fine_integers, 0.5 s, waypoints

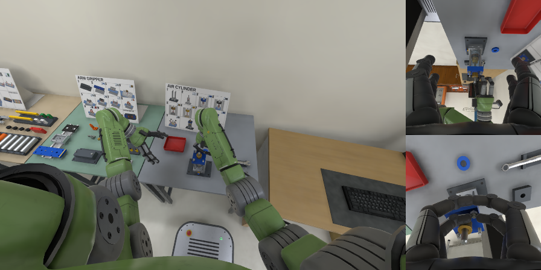R 499 54 151, 0 0 -100, -25 -97 0, 0, tips 18 -5 129, 18 5 129, -18 12 131, -18 -11 131. L 449 281 202, 0 -65 -76, 100 0 0, 126, tips 18 74 147, 18 -74 147, -18 -74 147, -18 74 147. Base. Camera 105 12 838, 58 8 -81, 14 -99 0
49945,5382,15144,31143,-4021,-26,0,1842,-505,12850,1842,475,12858,-1842,1218,13086,-1842,-1137,13092,44883,28070,20161,18180,18132,-6665,12610,1842,7400,14657,1842,-7407,14654,-1842,-7407,14654,-1842,7407,14654,0,0,0

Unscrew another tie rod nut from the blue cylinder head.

50020,5351,15157,31137,-4107,-25,1488,1842,-1503,13044,1842,1457,13044,-1842,1611,12997,-1842,-1650,13028,44942,28104,20127,18180,18134,-6669,12610,1843,7401,14657,1842,-7407,14654,-1842,-7407,14654,-1842,7409,14653,-2,-6,-5
